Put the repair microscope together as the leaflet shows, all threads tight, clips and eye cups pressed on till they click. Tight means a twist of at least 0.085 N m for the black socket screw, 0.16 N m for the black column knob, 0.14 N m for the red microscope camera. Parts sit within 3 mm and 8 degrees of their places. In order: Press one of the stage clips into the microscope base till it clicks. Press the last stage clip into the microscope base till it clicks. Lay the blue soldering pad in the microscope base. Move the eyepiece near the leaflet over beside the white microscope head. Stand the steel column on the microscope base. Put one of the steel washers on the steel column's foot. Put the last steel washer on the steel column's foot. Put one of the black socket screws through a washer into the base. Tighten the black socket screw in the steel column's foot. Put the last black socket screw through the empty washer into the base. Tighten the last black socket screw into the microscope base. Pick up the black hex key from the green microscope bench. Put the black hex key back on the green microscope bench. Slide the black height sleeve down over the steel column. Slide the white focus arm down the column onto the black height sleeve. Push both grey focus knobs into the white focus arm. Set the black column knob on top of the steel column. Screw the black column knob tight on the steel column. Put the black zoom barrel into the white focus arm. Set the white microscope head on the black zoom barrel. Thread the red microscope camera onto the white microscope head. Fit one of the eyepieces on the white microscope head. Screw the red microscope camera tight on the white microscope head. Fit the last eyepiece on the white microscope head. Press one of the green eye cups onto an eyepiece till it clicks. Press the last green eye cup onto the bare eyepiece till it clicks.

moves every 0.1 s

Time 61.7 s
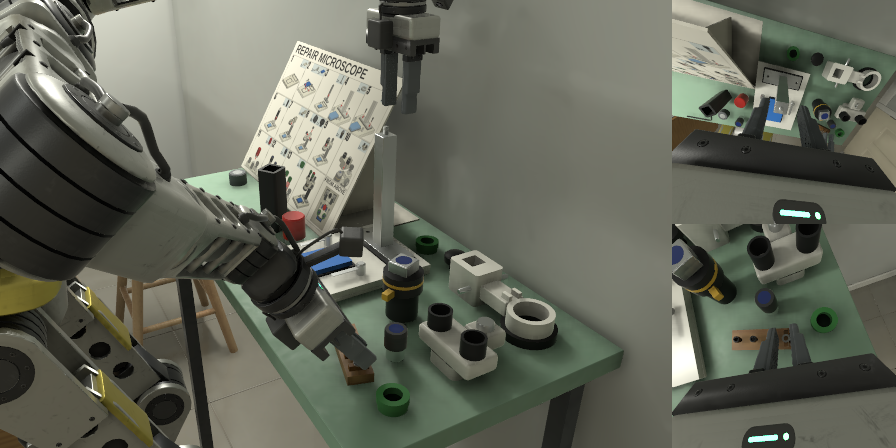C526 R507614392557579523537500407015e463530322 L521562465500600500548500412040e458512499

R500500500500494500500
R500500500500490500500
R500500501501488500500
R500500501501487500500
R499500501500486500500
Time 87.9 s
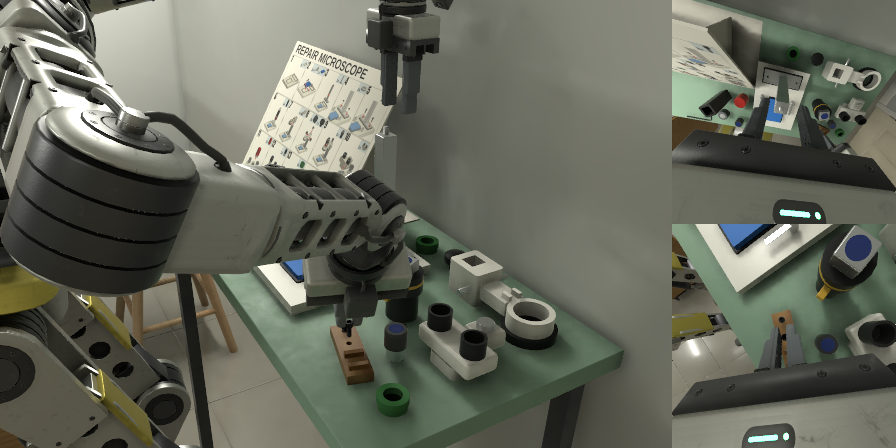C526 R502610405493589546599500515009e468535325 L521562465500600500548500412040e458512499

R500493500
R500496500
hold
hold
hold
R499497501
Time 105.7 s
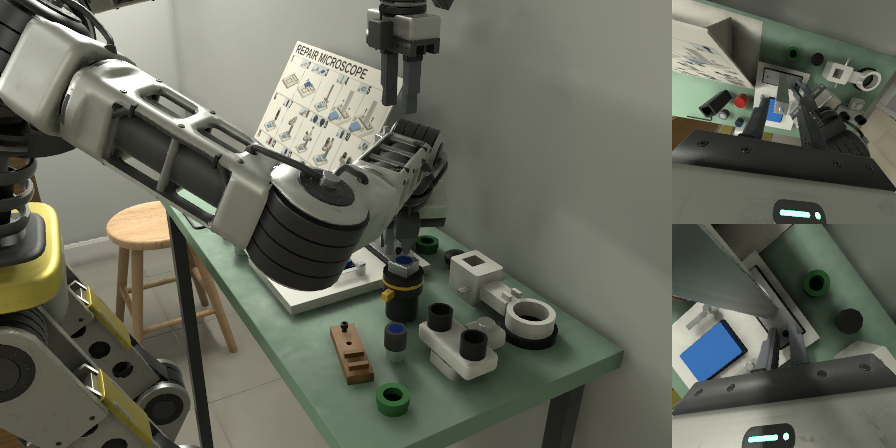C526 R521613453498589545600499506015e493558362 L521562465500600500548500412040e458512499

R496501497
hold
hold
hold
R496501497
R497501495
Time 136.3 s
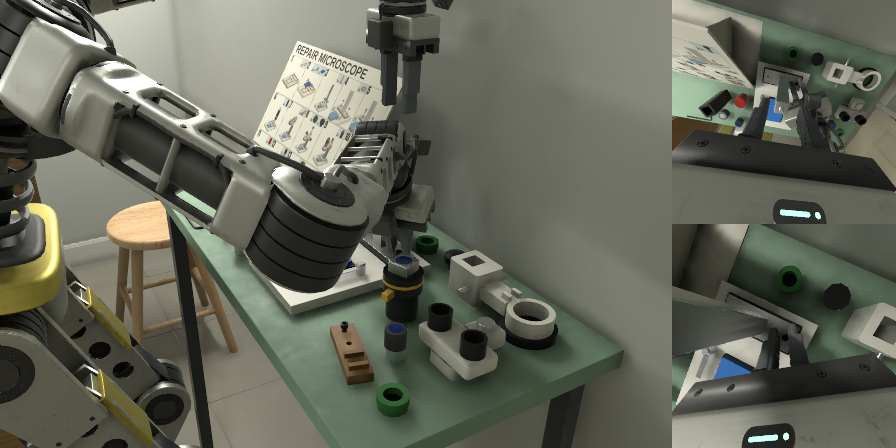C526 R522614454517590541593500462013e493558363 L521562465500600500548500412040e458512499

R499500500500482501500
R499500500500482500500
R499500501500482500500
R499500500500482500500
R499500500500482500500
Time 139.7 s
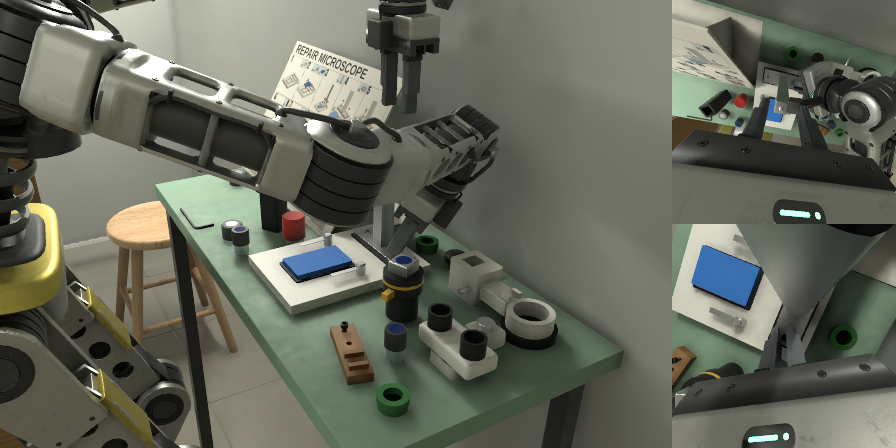C526 R520614453460589521546500589009e500554384 L521562465500600500548500412040e458512499

R501500501500511500500
R501500501500514500500
R501500501500516500500
R501500501500516500500
R500500501500516500500
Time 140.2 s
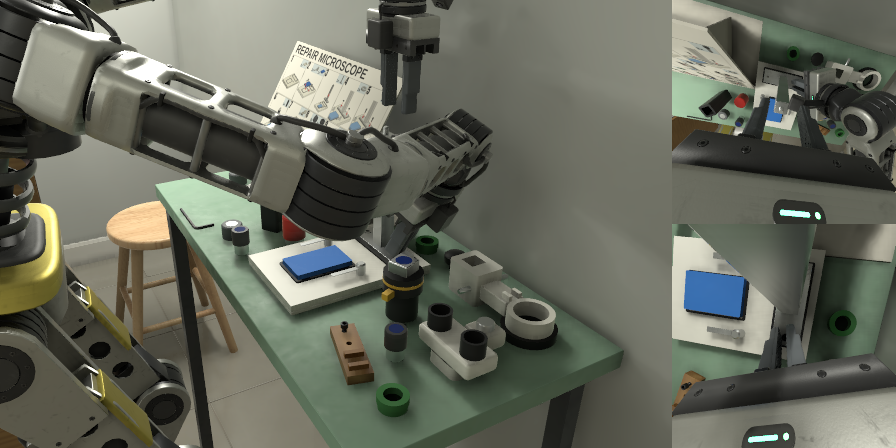C526 R520614454467589530567500574009e499555378 L521562465500600500548500412040e458512499

R500500501500516500500
R500500501500515500500
R500500501500515500500
R501500501500516500500
R501500501500516500500
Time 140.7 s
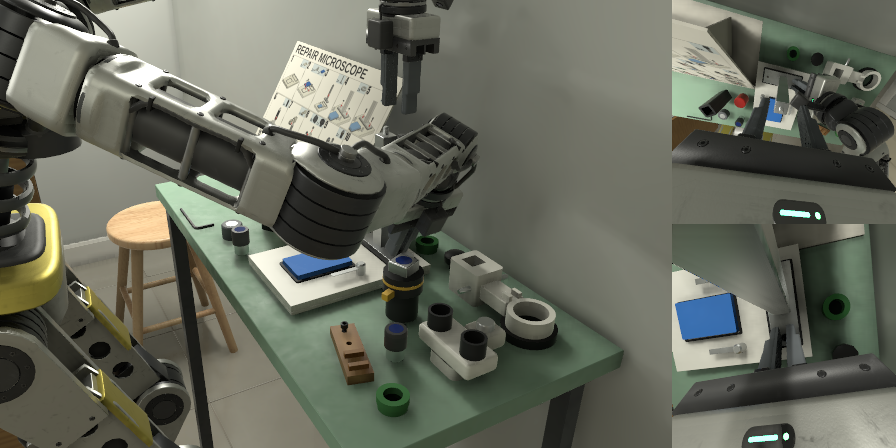C526 R521614454478590539586500550009e497556371 L521562465500600500548500412040e458512499

R501500501500515500500
R501500500500515501500e498497491
R501500500500516501500
R501500500500515500500
R501500500500512500500
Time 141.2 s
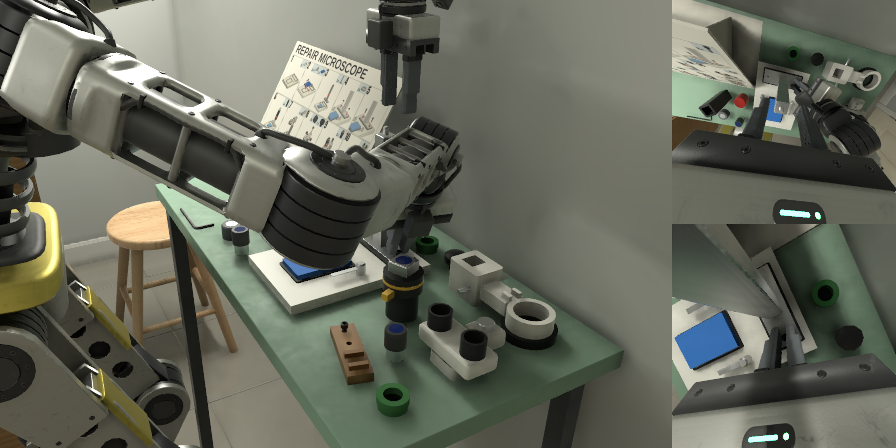C526 R521614454489589543597500523009e496555366 L521562465500600500548500412040e458512499

R500500500500509500500
hold
hold
hold
hold
R500500500500503500500
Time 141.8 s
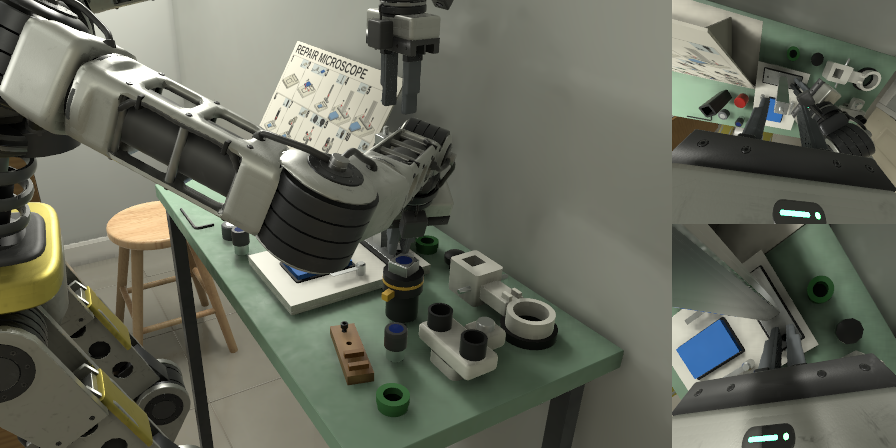C526 R521614454493589544599500515009e495555365 L521562465500600500548500412040e458512499

R500500500500507500500
R501500500500512500500
R501500500500514500500
R501500500500515500500
R501500500500516500500
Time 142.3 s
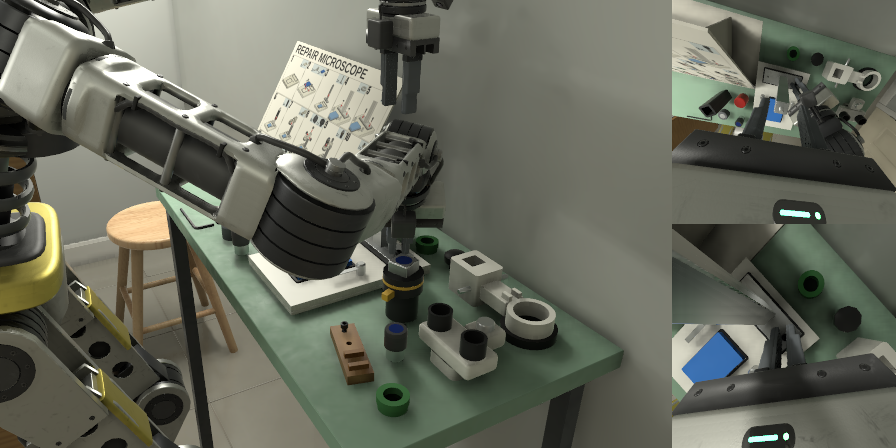C526 R522614454503589545600500493009e494556363 L521562465500600500548500412040e458512499

R501500500500516500500
R501500500500516500500
R501500500500516501500
R501500500500515501500
R501500500500515500500
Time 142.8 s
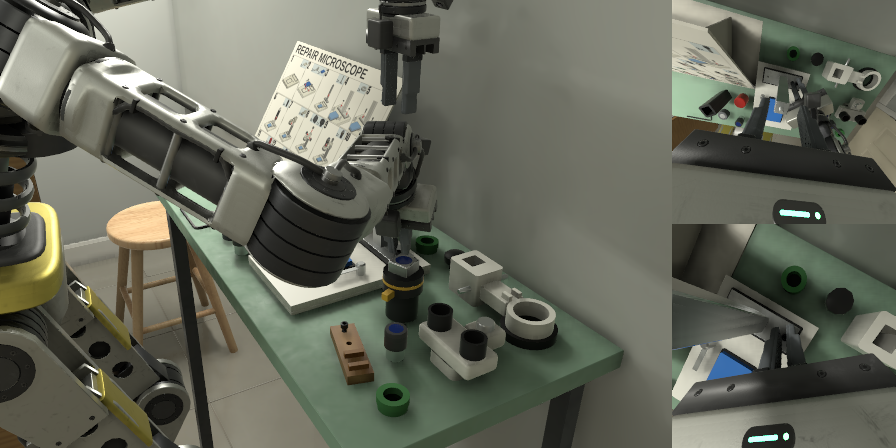C526 R522614454515590542594500467009e493557363 L521562465500600500548500412040e458512499

R501500500500516500500e500501501
R501500500501516500500e501501502
R500500500500516500500
R500500500500516500500
R500500500500515500500
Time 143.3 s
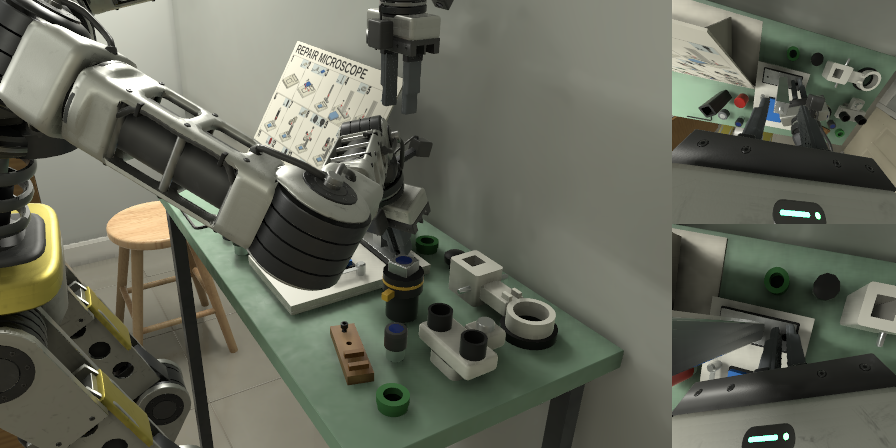C526 R523614454528589535578500438009e493559364 L521562465500600500548500412040e458512499

R500500500501512501500
R500500500501509501500
R500500500500505500500
hold
hold
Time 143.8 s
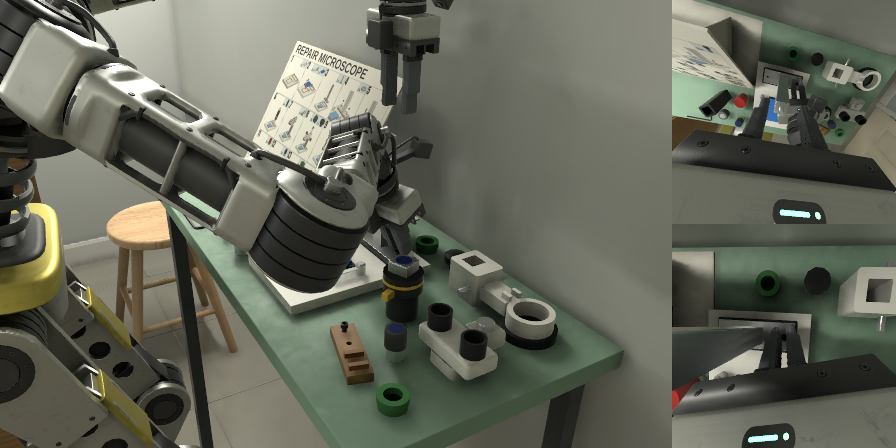C526 R523614454532589531569500428009e493560366 L521562465500600500548500412040e458512499

R499500500500500500514
R499500500500500500505
hold
hold
hold
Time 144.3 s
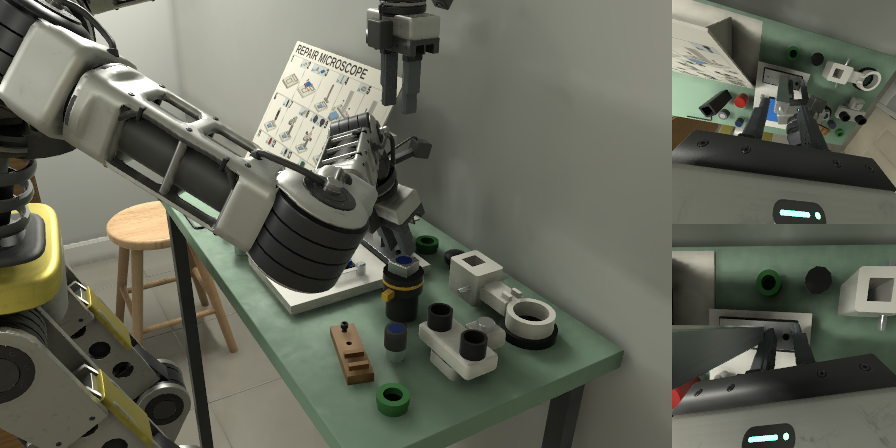C526 R523614454532589531569500428023e493561366 L521562465500600500548500412040e458512499

hold
hold
hold
R500500500500496500500
R500500500500491500500
R500500500500487500500
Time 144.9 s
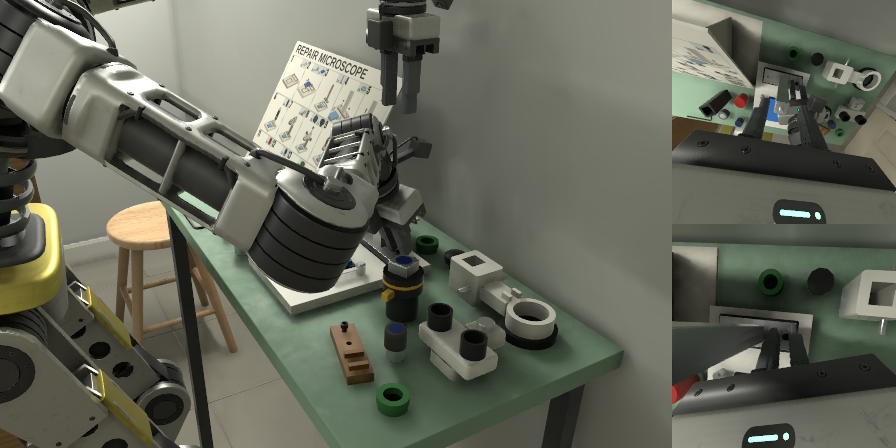C526 R523614454530589533573500432014e493560365 L521562465500600500548500412040e458512499

R499500501500483500500
R499500501500481500500
R499500500500481500500
R499500500500481500500
R499500501500481501500
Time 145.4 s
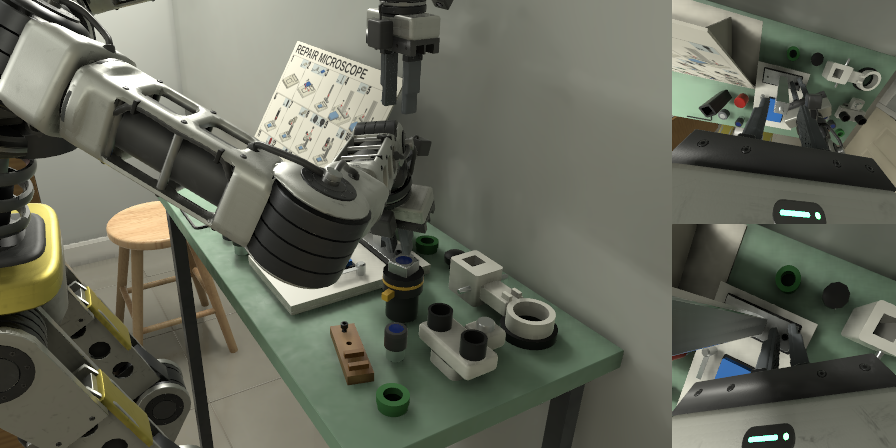C526 R522614454518589541592500461014e493557362 L521562465500600500548500412040e458512499

R499500501500482500500
R499500501500482500500
R499500500500481500500
R498500500500481500500
R498500500500481500500
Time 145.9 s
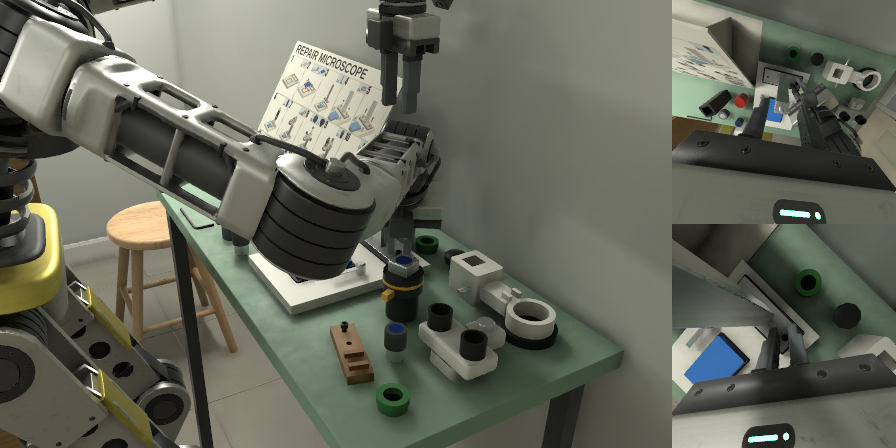C526 R522614454502589545600500495014e494556363 L521562465500600500548500412040e458512499

R499500500500481500500
R499500500500481500500
R499500500500481500500
R499500500500481500500
R499500500500481500500e504497510
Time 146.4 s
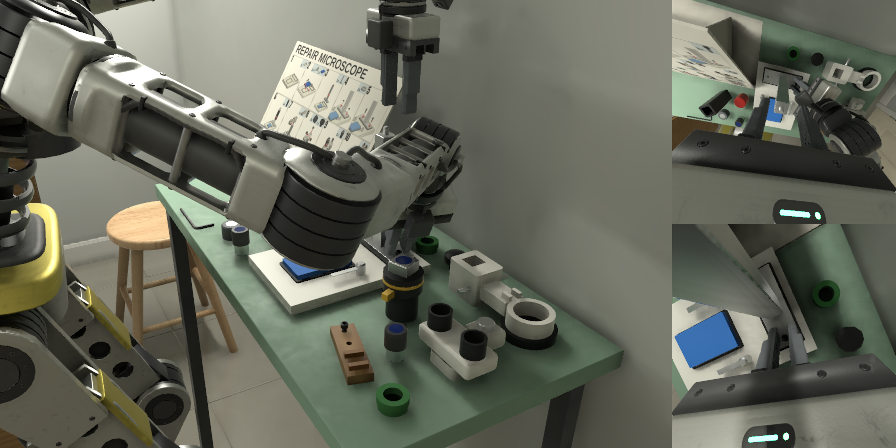C526 R521614454486589542595501530014e496555368 L521562465500600500548500412040e458512499

R499500499500481500500e505496511
R499500499500481500500
R499500499500482500500
R499500500500482499500
R499500500500485499500
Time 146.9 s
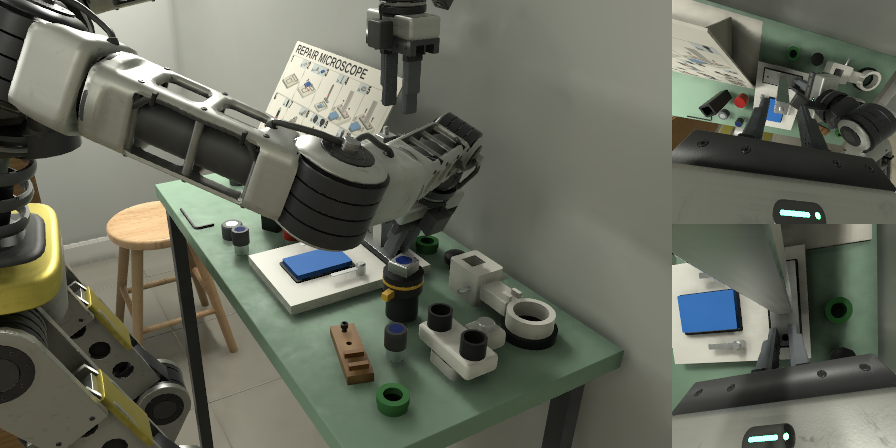C526 R521614454472589535579500561014e498555374 L521562465500600500548500412040e458512499

R500500500500489500500
R500500499
hold
hold
hold
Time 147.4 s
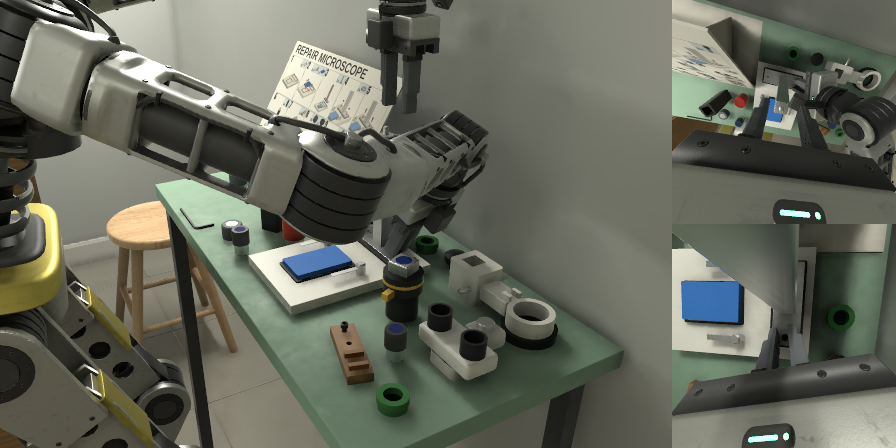C526 R520614454469589532573500569014e499554376 L521562465500600500548500412040e458512499

R500500500500500500486
hold
hold
hold
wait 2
R500500500500503500500
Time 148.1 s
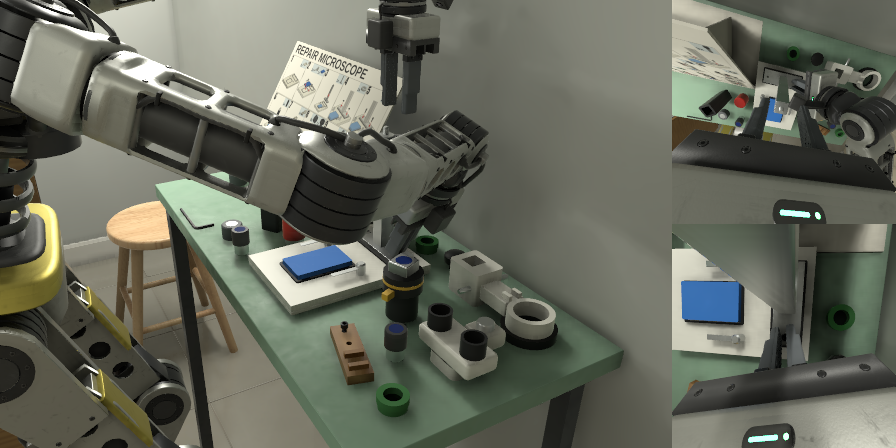C526 R520614454469589532573500569009e499554376 L521562465500600500548500412040e458512499

R501500501500508500500
R501500501500513500500
R501500501500516500500
R501500501500517500500
R501500501500517500500
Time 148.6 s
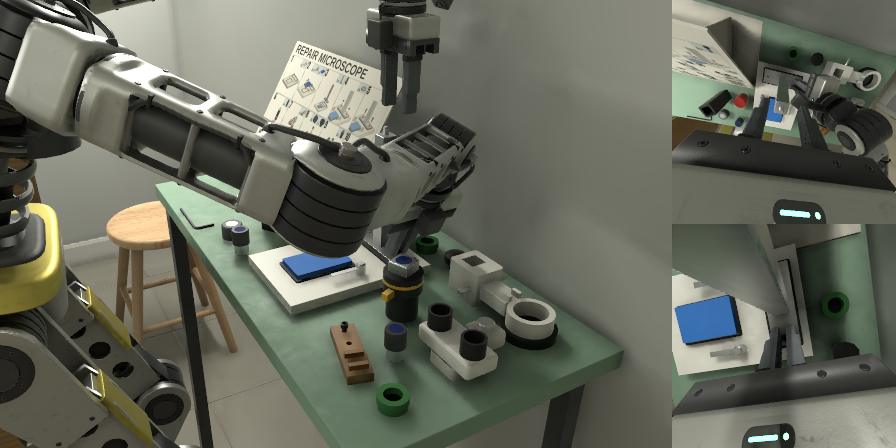C526 R521614454479590539588500547008e497555371 L521562465500600500548500412040e458512499

R501500501500517500500
R501500501500517500500
R501500500500518501500e498497491
R501500500500518501500
R501500500500517500500
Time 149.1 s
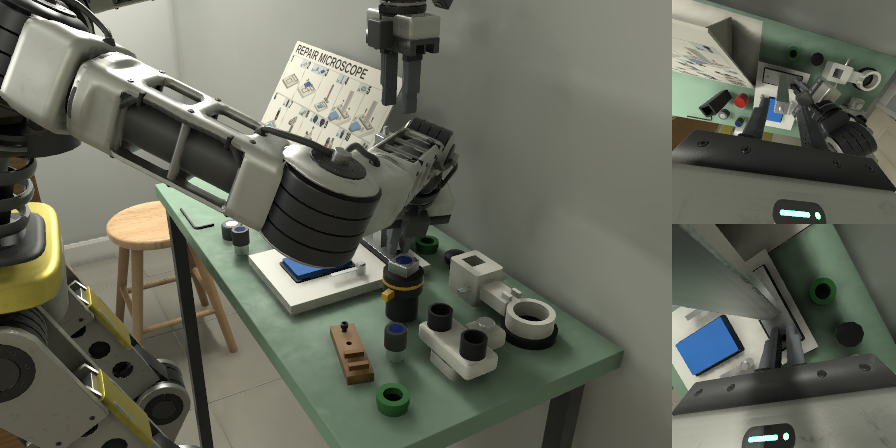C526 R521614455493589544599500516008e496554366 L521562465500600500548500412040e458512499

R501500500500517500500
R501500500500518501500
R501500500500518501500
R501500500500517500500
R501500499500517500500
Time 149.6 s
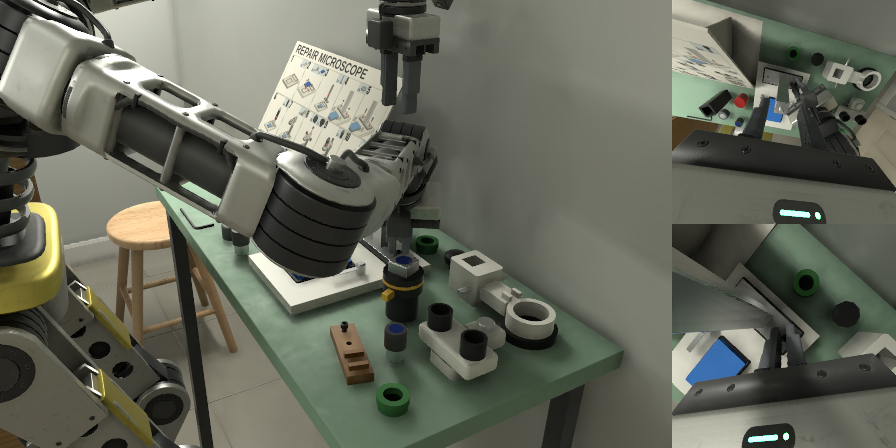C526 R522614455507589544599500484009e494555363 L521562465500600500548500412040e458512499

R501500499500518501500
R501500499500518501500
R501500499500518500500
R501500499500517500500
R501500500500517501500e501501503
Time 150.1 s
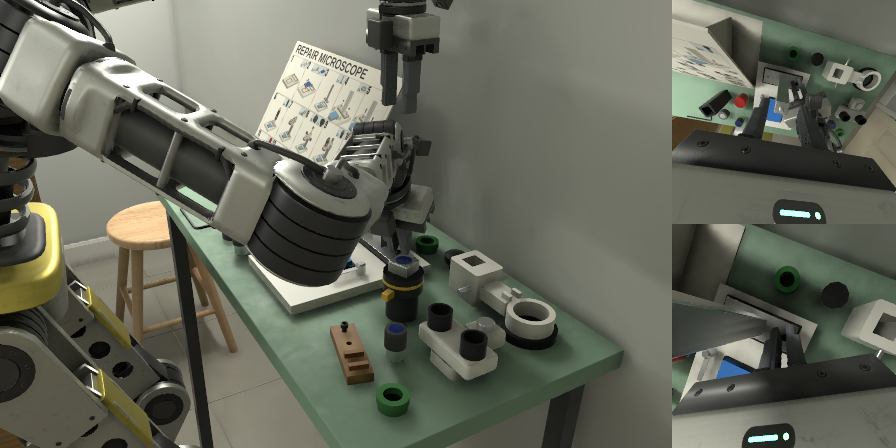C526 R523614454521589540588500453009e493557363 L521562465500600500548500412040e458512499

R501500500500517501500
R501500500500517500500
R500500499500517500500
R500500499500514500500
R500500500500510501500
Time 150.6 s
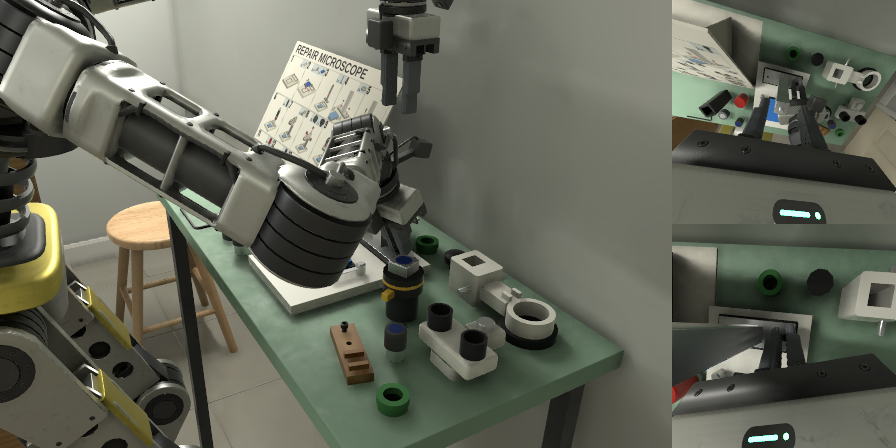C526 R523614454531589532572500431008e494559365 L521562465500600500548500412040e458512499

R500500500501505501500
hold
R499500500500500500500
hold
hold
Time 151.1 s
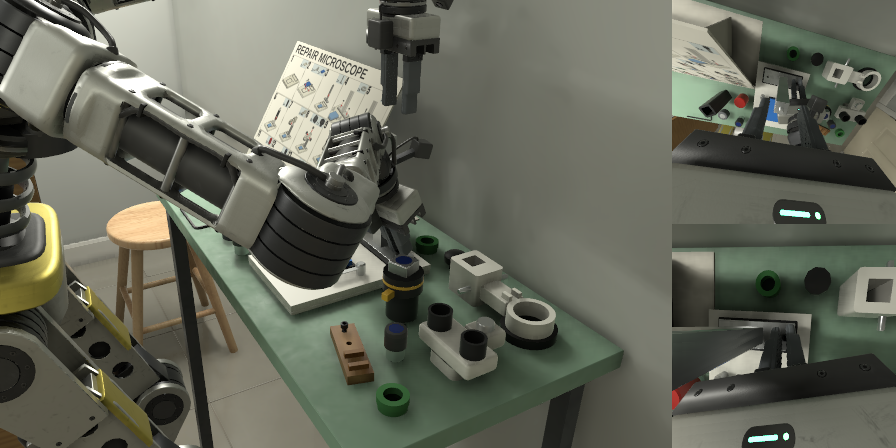C526 R523614454532589531569500427008e493559366 L521562465500600500548500412040e458512499

R500500500500500500514
R500500500500500500505
hold
hold
hold
hold
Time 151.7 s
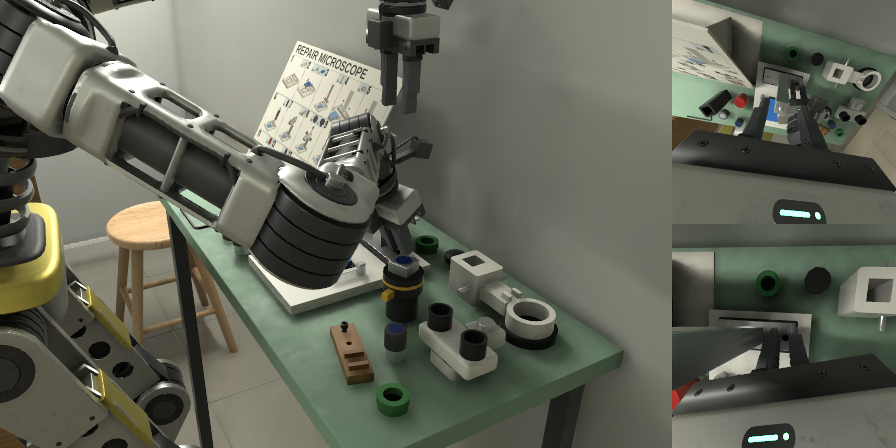C526 R523614454532589531569500427013e493560366 L521562465500600500548500412040e458512499

R499500500500497500500
R499500500500493500500
R500500500500490500500
R500500501500487500500
R499500501500486500500
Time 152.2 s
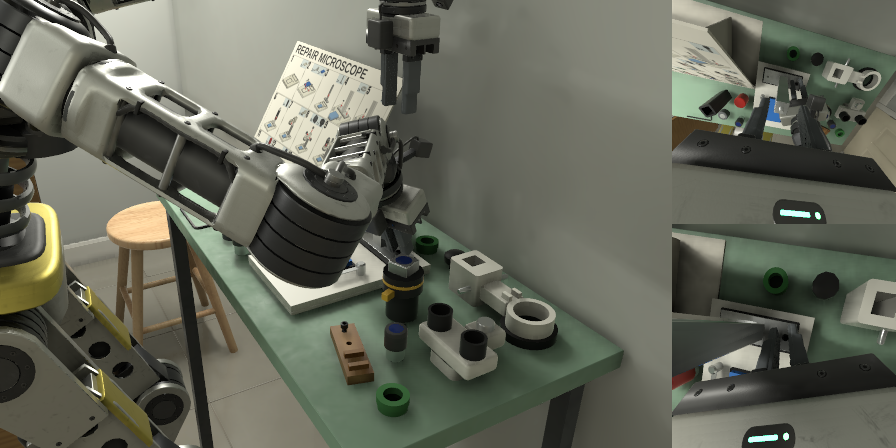C526 R523614454527589536580500440013e493558364 L521562465500600500548500412040e458512499

R499500500500485500500
R499500500500485500500
R500500501500486500500
R500500501500489500500
R500500500500492500500
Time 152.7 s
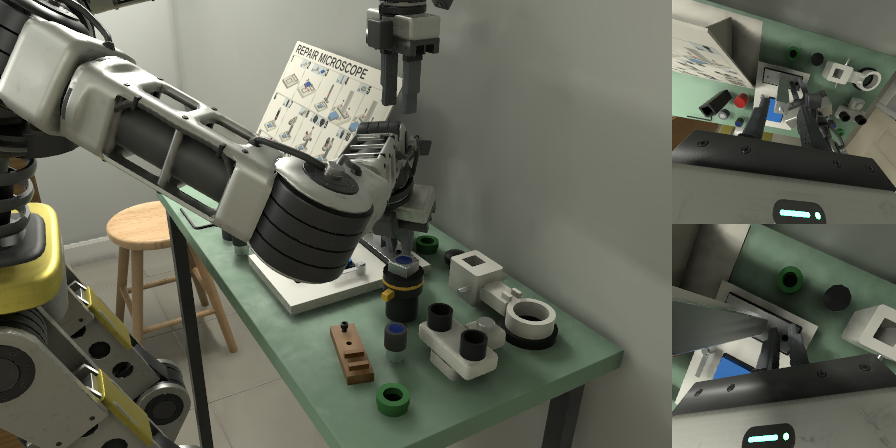C526 R523614455517589541592500461013e494556363 L521562465500600500548500412040e458512499

R499500500
hold
hold
R500500500
R500500500500500500487
hold
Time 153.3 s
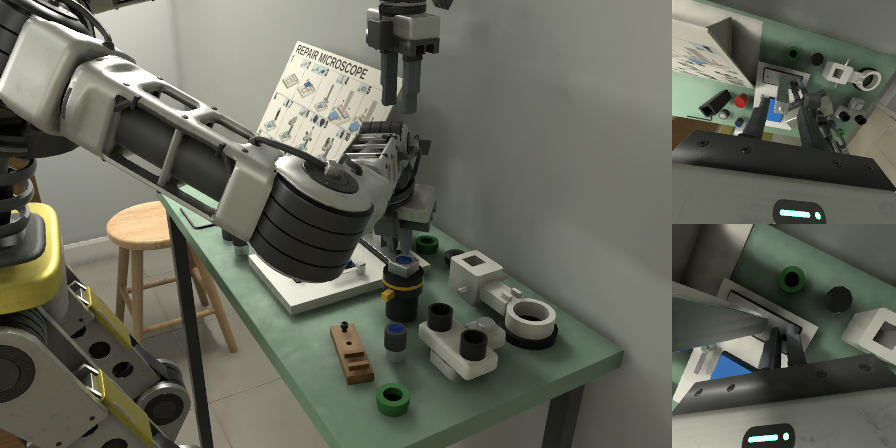C526 R522614454516589542593500463009e494556363 L521562465500600500548500412040e458512499

hold
hold
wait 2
R500500500500503500500
R500500500500506500500
R500500500500510501500
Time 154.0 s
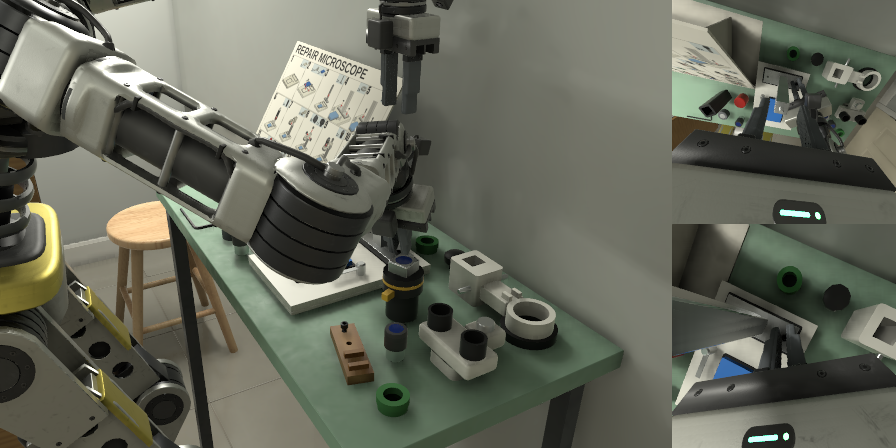C526 R523614454519589540591500458009e494556363 L521562465500600500548500412040e458512499

R500500499500513501500
R500500499500514500500
R500500499500515500500
R501500500500515500500e501502505
R501500500500514501500
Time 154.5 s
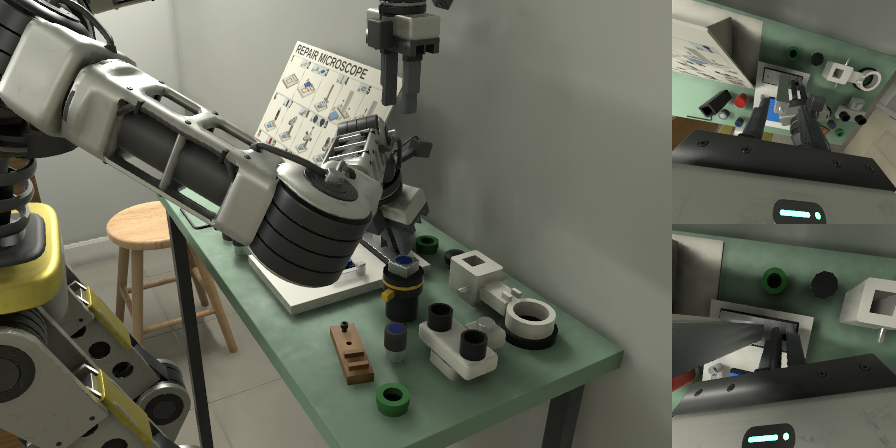C526 R523614454529590534576500435008e494558364 L521562465500600500548500412040e458512499

R500500500500511501500
R500500500501508500500
hold
R500500500500501500500
hold
hold
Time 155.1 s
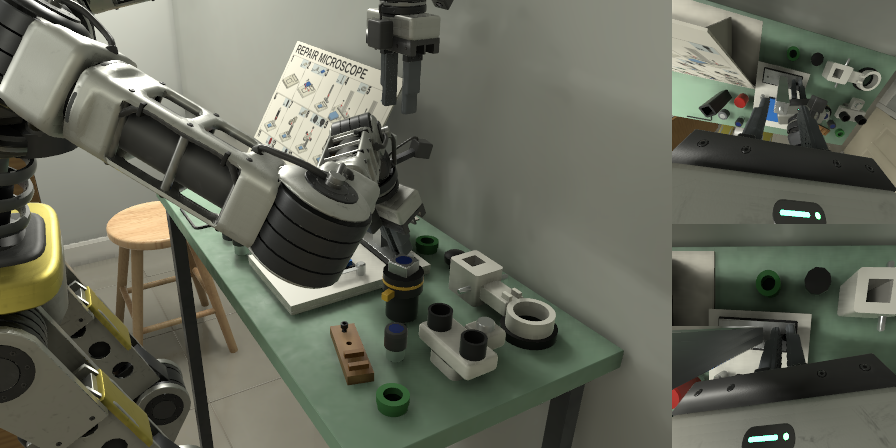C526 R523614454532589531569500428008e494559366 L521562465500600500548500412040e458512499

R500500500500501500514
R500500500500501500510
R500500500500500500500
hold
hold
hold
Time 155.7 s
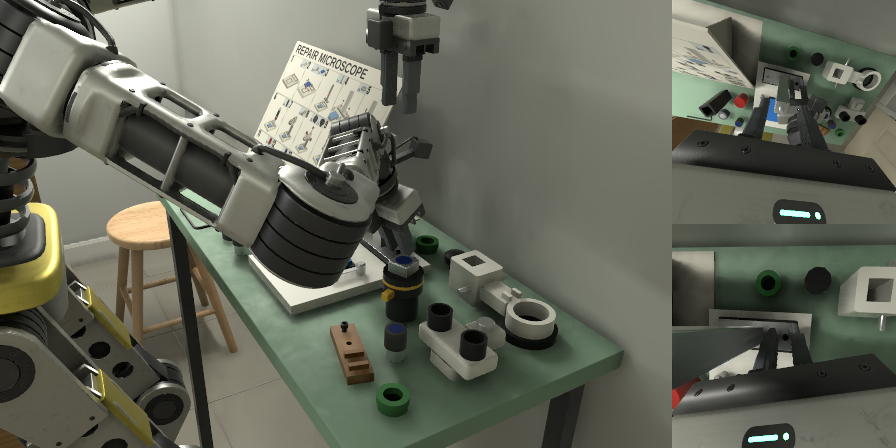C526 R523614454532589531569500428018e494559366 L521562465500600500548500412040e458512499

R499497499
R497494498
R494488495500499500500
R491485493501497500500
R488487491502494498500
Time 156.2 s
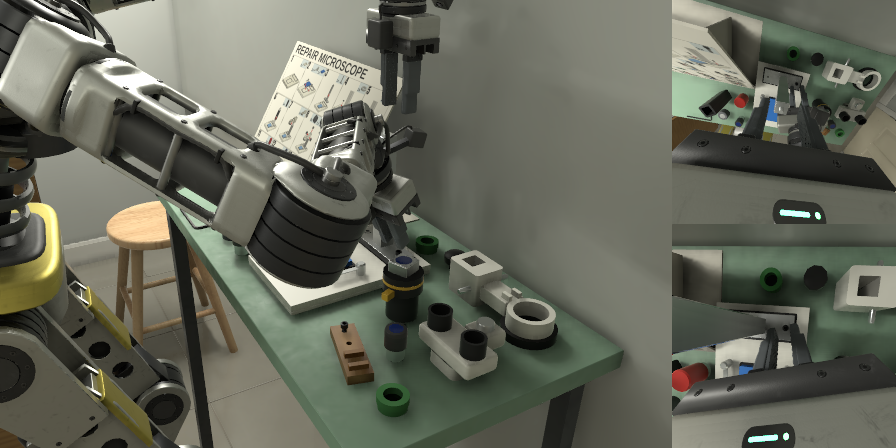C526 R521609452532589532570501429018e493557363 L521562465500600500548500412040e458512499

R486492489503490497500
R485495488504488497500
R485495487504487497500
R485496487504487497500
R486497486504487498500
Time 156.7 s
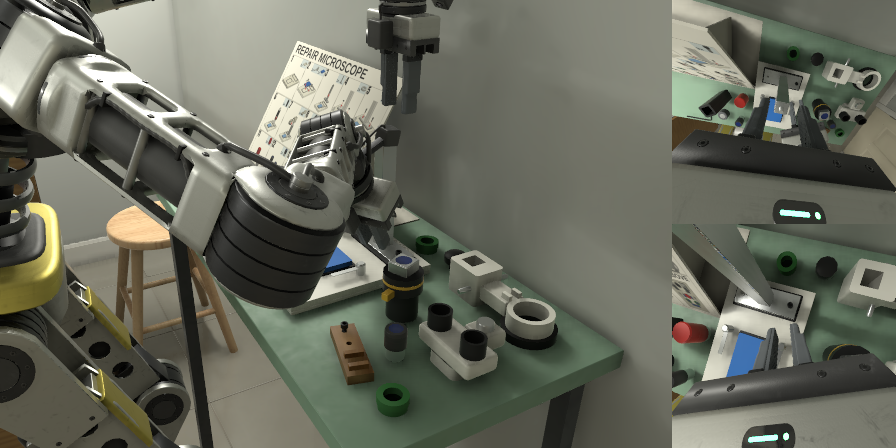C526 R513605445529585545584500446018e488553349 L521562465500600500548500412040e458512499

R488498485504487498500
R488500483504487498500
R489502482504487499500
R490502481504487499500
R491502480504487499500
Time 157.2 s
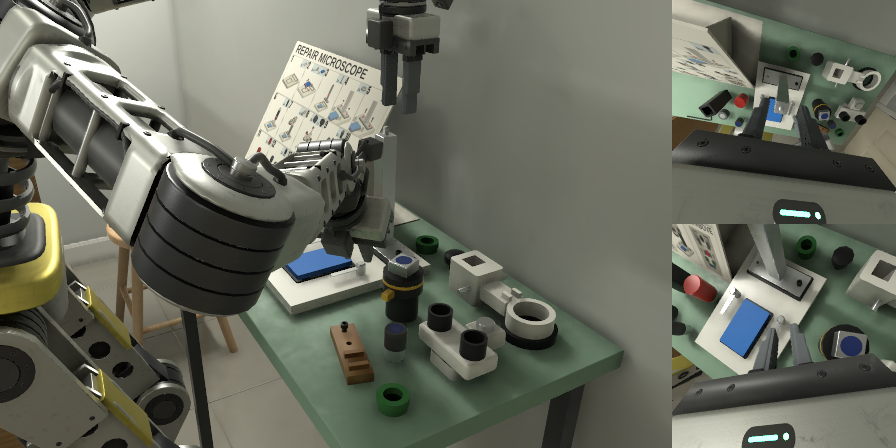C526 R506605435518580558595500470018e480546336 L521562465500600500548500412040e458512499

R491502480504487499500
R491503480504487499500
R492503480504487499500
R493503478504488499500
R495504475504489500500
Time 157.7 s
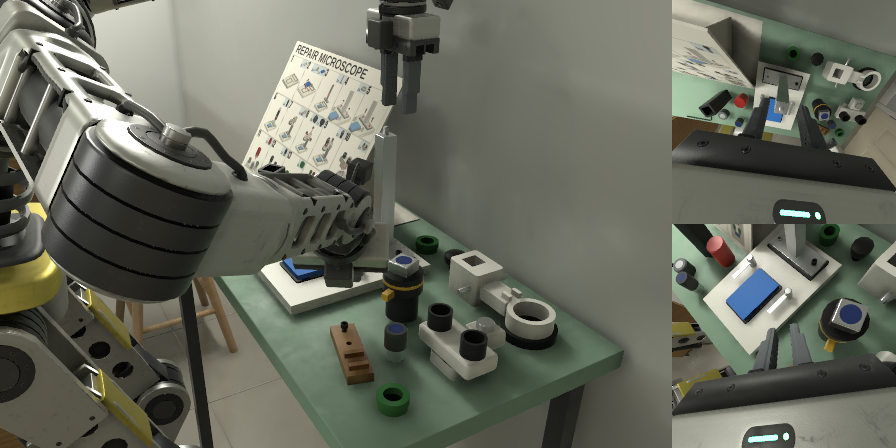C526 R501607423505575566600500493018e472538328 L521562465500600500548500412040e458512499

R497505472504490500500
R499506472504491500500
R500508477503493499500
R500510484502495499500
R499510493501497500500
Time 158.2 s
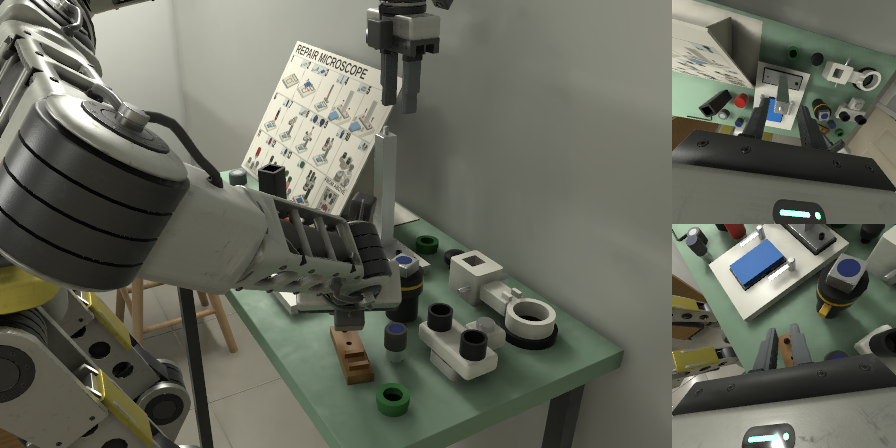C526 R501611411497571570600500505018e467533324 L521562465500600500548500412040e458512499

R499508498
R499505500
hold
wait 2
R500501500
R501502500
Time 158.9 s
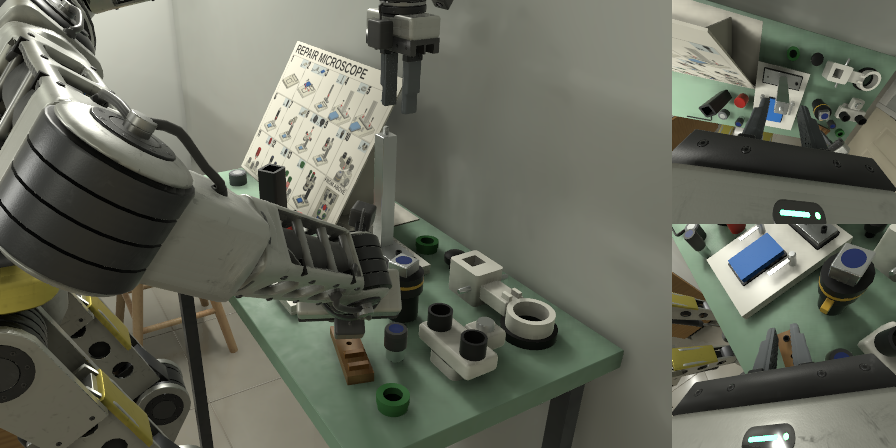C526 R501613411496571570600500506018e467534324 L521562465500600500548500412040e458512499

R501504500
R500505500500499501500
R500504500
R500503500
hold
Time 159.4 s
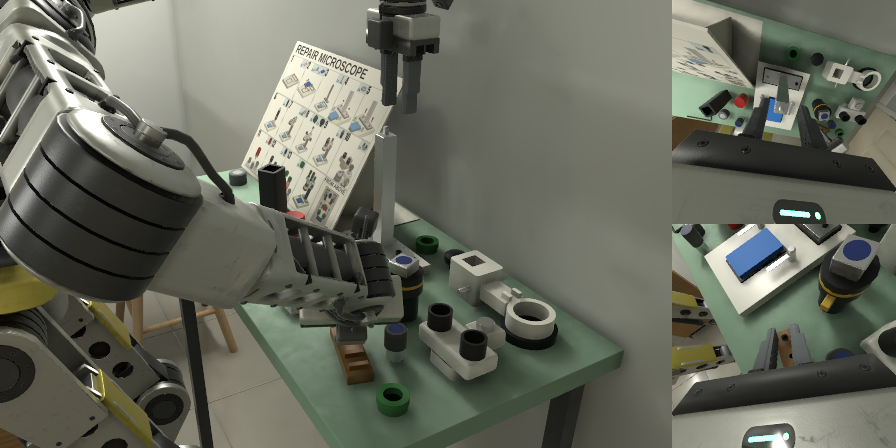C526 R501615411495571570600501507018e468536325 L521562465500600500548500412040e458512499

hold
hold
R501500500500500500482
hold
hold
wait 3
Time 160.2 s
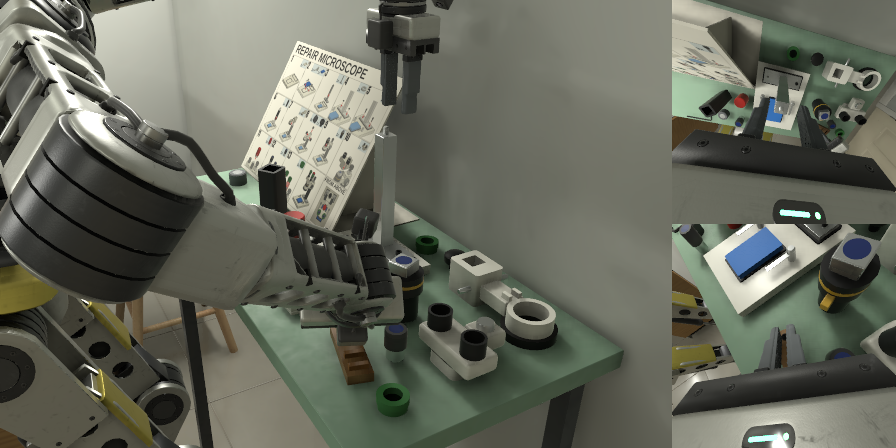C526 R501615411495571570600501507009e468536325 L521562465500600500548500412040e458512499

R499498500
R499496500
R500493500
R501491500
R501490500
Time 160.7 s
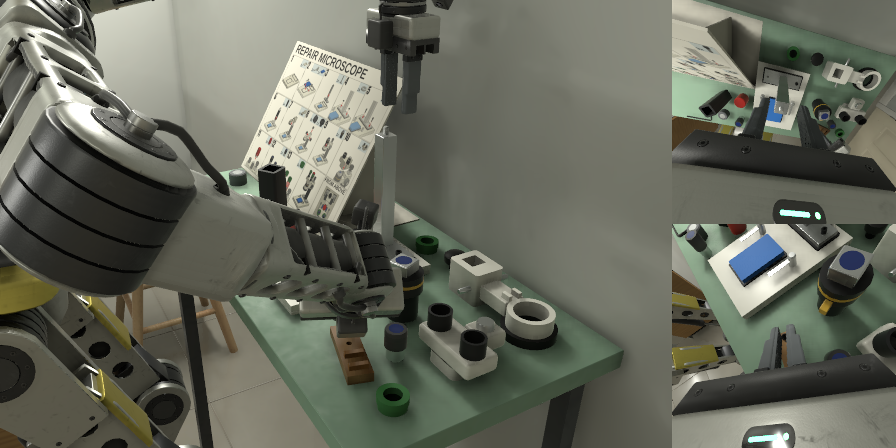C526 R501612411495571570600501507009e467534324 L521562465500600500548500412040e458512499

R500490500
R499492500
R500494500
hold
R500499500
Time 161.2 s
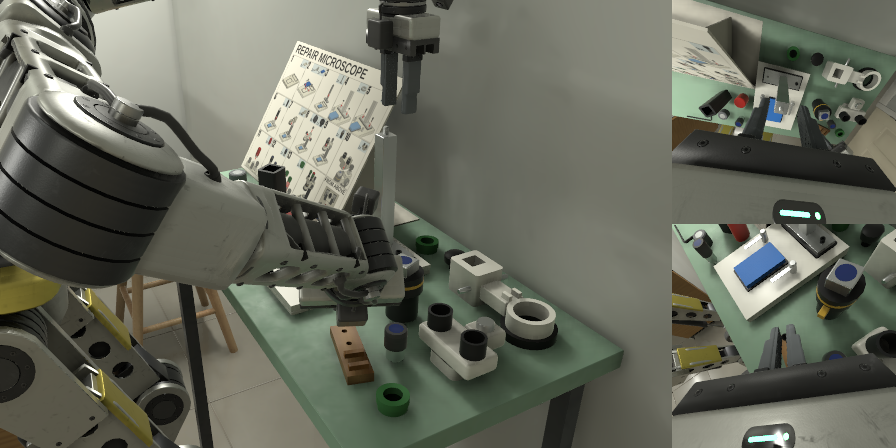C526 R501609411495571570600501507009e466532324 L521562465500600500548500412040e458512499

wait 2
R500498501
R500496502
R499493504
R499490507500501500500
R500490513501503500500
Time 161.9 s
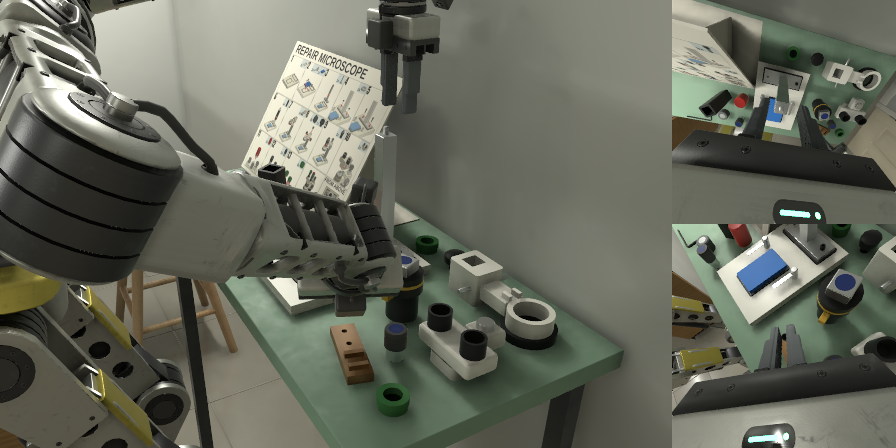C526 R501607413495571570600501507009e466532323 L521562465500600500548500412040e458512499

R501493519501504500500
R501497524500506499500
R501498527500508499500
R502498528500509500500
R502498528500509500500
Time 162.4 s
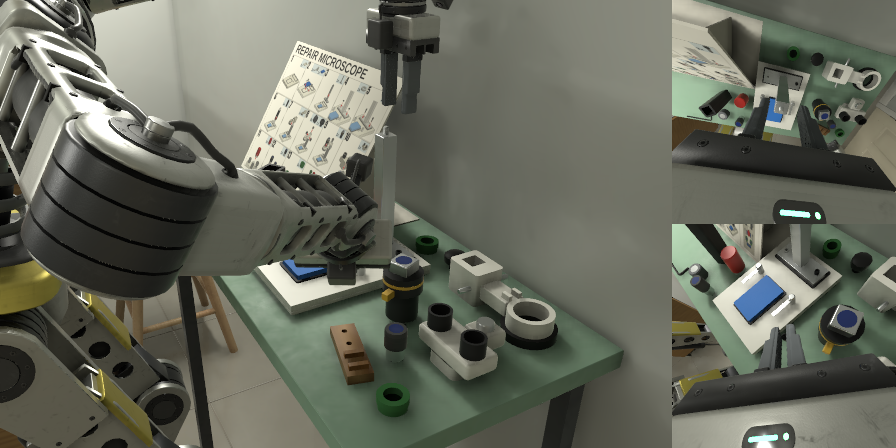C526 R501604426504570571600500494009e471537327 L521562465500600500548500412040e458512499

R501498527500510500500e515511513
R501499526500511500500
R502499526500512500500
R502500526500513500500
R503500526500514500500
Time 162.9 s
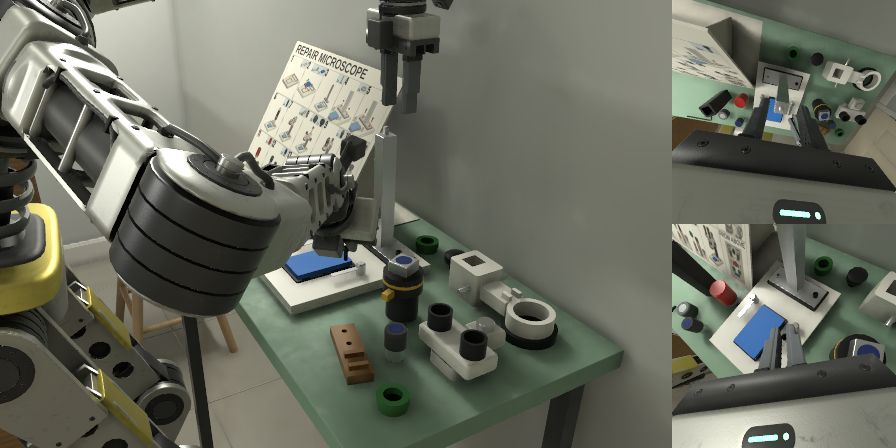C526 R502603441519571568597500474009e478545335 L521562465500600500548500412040e458512499

R503500525500514500500
R503500525500514500500
R502500525501514500500
R503500525501513500500
R504500526500513500500
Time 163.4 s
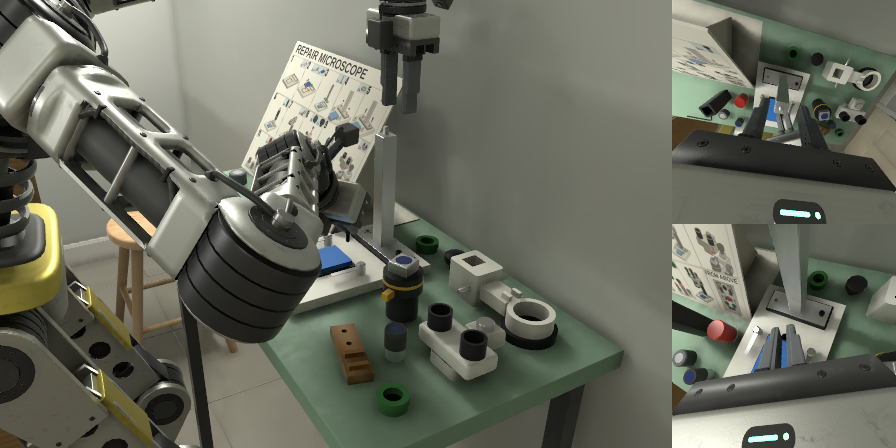C526 R504603454535570562587500450009e484560348 L521562465500600500548500412040e458512499

R504501527500513500500
R505502528500513500500
R506502527500511500500
R508503525500509500500
R512503520500506500500
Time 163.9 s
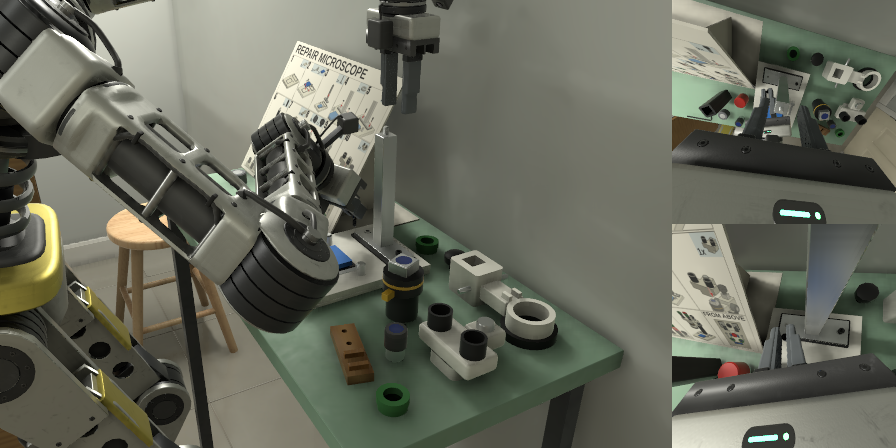C526 R507604469548570553574501433009e487572368 L521562465500600500548500412040e458512499

R515503515e505499517
R512505509
R507508505
R502507502
R500505501
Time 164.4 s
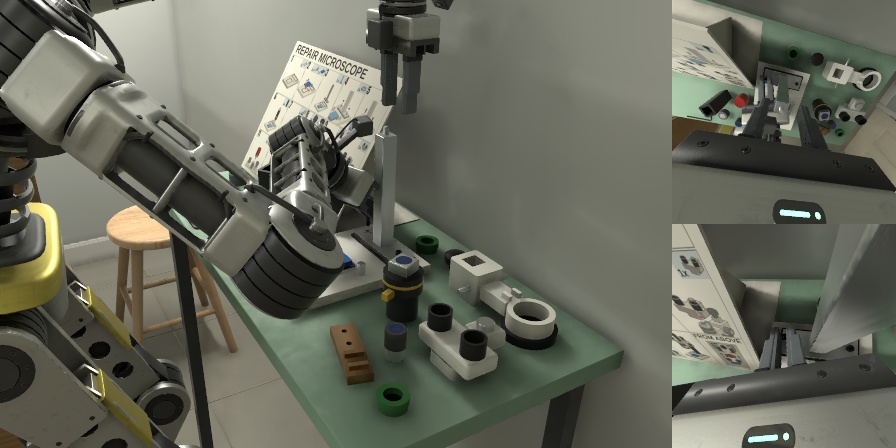C526 R512607474549570552573501431009e488572373 L521562465500600500548500412040e458512499

hold
hold
hold
R500501499500500499500
R500502499
